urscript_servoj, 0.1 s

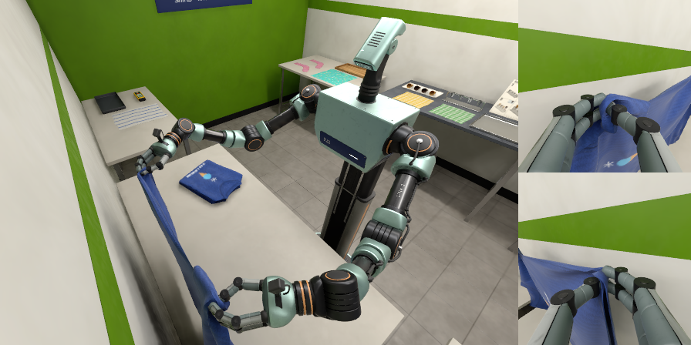R joints 54 17 64 68 -53 43, 822 -255 1386, 83 55 -10, 55 -83 1, 0, tips 0 -5 146, 12 5 147, -12 4 147. L joints 54 17 66 66 -54 45, 819 252 1396, 83 -54 -10, -55 -84 -1, 0, tips 0 7 146, 12 -6 148, -12 -6 147. Torso joints 889. Base. Camera 855 438 1895, -44 -61 -67, -81 59 0
servoj([0.9502, 0.3045, 1.1142, 1.1863, -0.9300, 0.7420]) # right
rq_move(255) # right
set_thumb([0.000, -0.005, 0.146]) # right
set_index([0.012, 0.005, 0.147]) # right
set_middle([-0.012, 0.004, 0.147]) # right
servoj([0.9480, 0.3013, 1.1531, 1.1534, -0.9366, 0.7852]) # left
rq_move(255) # left
set_thumb([0.000, 0.007, 0.146]) # left
set_index([0.012, -0.006, 0.148]) # left
set_middle([-0.012, -0.006, 0.147]) # left
set_torso([0.889])
set_base([0.000, 0.000, 0.0000])

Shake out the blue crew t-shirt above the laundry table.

servoj([0.8791, 0.3252, 1.1933, 1.1784, -0.9667, 0.7713]) # right
rq_move(254) # right
set_thumb([0.000, 0.026, 0.125]) # right
set_index([0.012, -0.021, 0.132]) # right
set_middle([-0.012, -0.020, 0.133]) # right
servoj([0.8768, 0.3261, 1.2275, 1.1669, -0.9761, 0.8065]) # left
set_thumb([0.000, -0.026, 0.125]) # left
set_index([0.012, 0.020, 0.133]) # left
set_middle([-0.012, 0.019, 0.133]) # left
